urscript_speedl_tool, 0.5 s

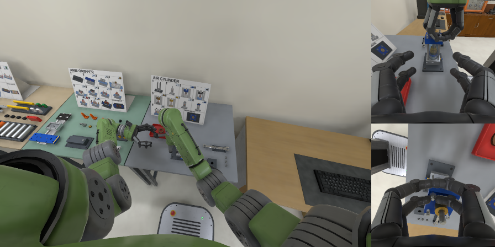R -63 682 338, 0 100 0, -11 0 99, 0, tips 18 -6 129, 18 4 129, -18 11 131, -18 -13 131. L -193 671 387, 96 26 -14, -14 0 -99, 72, tips 18 44 147, 18 -44 147, -18 -43 147, -18 44 146. Base. Camera 830, 0 81 59, 100 0 0

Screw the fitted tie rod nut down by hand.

speedl(in_tool([0.000, -0.001, 0.000, 0.00, 0.00, 0.00]), a=5) # right
rq_move(225) # right
set_thumb([0.000, -0.053, 0.031]) # right
set_index([0.000, 0.078, 0.051]) # right
set_middle([0.000, 0.072, 0.054]) # right
set_ring([0.000, -0.068, 0.052]) # right
speedl(in_tool([0.000, 0.000, 0.000, 0.00, 0.00, 0.00]), a=5) # left
rq_move(110) # left
set_thumb([0.000, 0.000, 0.000]) # left
set_index([0.000, 0.000, 0.000]) # left
set_middle([0.000, 0.000, 0.000]) # left
set_ring([0.000, 0.000, 0.000]) # left
set_base([0.000, 0.000, 0.000])
